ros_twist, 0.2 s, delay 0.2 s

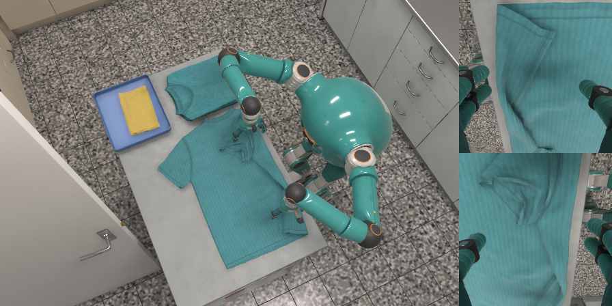R 414 -101 174, 0 0 -100, -100 5 0, 109, tips 0 -64 145, 12 63 147, -12 63 147. L 439 256 147, 0 0 -100, 99 -14 0, 97, tips 0 57 146, 12 -57 147, -12 -57 147. Base. Camera 852 568 1794, -18 -36 -92, -88 47 -1

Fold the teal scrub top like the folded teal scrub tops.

right_twist: {linear: {x: 0.000, y: 0.000, z: 0.000}, angular: {x: 0.00, y: 0.00, z: 0.00}}
right_gripper: {position: 0.110}
right_thumb: {thumb_x: 0.000, thumb_y: 0.000, thumb_z: 0.000}
right_index: {index_x: 0.000, index_y: 0.000, index_z: 0.000}
right_middle: {middle_x: 0.000, middle_y: 0.000, middle_z: 0.000}
left_twist: {linear: {x: 0.028, y: 0.030, z: -0.113}, angular: {x: 0.01, y: 0.00, z: -0.45}}
left_gripper: {position: 0.071}
left_thumb: {thumb_x: 0.000, thumb_y: -0.017, thumb_z: 0.000}
left_index: {index_x: 0.000, index_y: 0.037, index_z: 0.000}
left_middle: {middle_x: 0.000, middle_y: 0.037, middle_z: 0.000}
cmd_vel: {linear: {x: 0.000, y: 0.000}, angular: {z: 0.00}}
